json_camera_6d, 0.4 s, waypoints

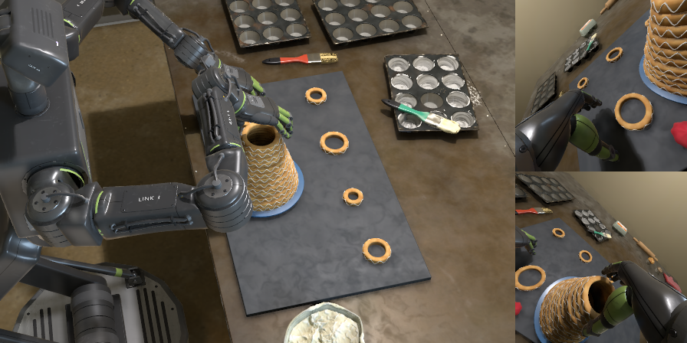R 5 -87 1748, 2 63 78, 94 -27 19, 96, tips 15 -12 123, 21 106 124, 4 108 124, -13 105 121, -27 98 106. L -48 -162 1993, 2 63 78, -99 12 -7, 94, tips 15 8 124, 21 -98 126, 4 -102 125, -12 -103 121, -28 -101 104. Base. Camera 2288, 0 -63 -77
{"right": {"position": [0.005, -0.087, 1.748], "rotation": [-0.329, -0.729, 0.600, 0.944, -0.266, 0.195], "gripper": 0.096, "thumb": [0.015, -0.012, 0.123], "index": [0.021, 0.106, 0.124], "middle": [0.004, 0.108, 0.124], "ring": [-0.013, 0.105, 0.121], "little": [-0.027, 0.098, 0.106]}, "left": {"position": [-0.048, -0.162, 1.993], "rotation": [0.136, 0.766, -0.628, -0.991, 0.119, -0.069], "gripper": 0.094, "thumb": [0.015, 0.008, 0.124], "index": [0.021, -0.098, 0.126], "middle": [0.004, -0.102, 0.125], "ring": [-0.012, -0.103, 0.121], "little": [-0.028, -0.101, 0.104]}, "base": [0.000, 0.000, 0.000]}

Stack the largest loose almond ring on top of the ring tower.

{"right": {"position": [0.005, -0.093, 1.737], "rotation": [-0.329, -0.730, 0.599, 0.944, -0.266, 0.195], "gripper": 0.096, "thumb": [0.015, -0.020, 0.119], "index": [0.021, 0.112, 0.120], "middle": [0.004, 0.114, 0.121], "ring": [-0.013, 0.114, 0.118], "little": [-0.028, 0.109, 0.099]}, "left": {"position": [-0.047, -0.160, 1.984], "rotation": [0.136, 0.766, -0.628, -0.991, 0.119, -0.069], "gripper": 0.094, "thumb": [0.015, 0.008, 0.124], "index": [0.021, -0.103, 0.125], "middle": [0.004, -0.102, 0.125], "ring": [-0.013, -0.103, 0.121], "little": [-0.028, -0.102, 0.104]}, "base": [0.000, 0.000, 0.000]}
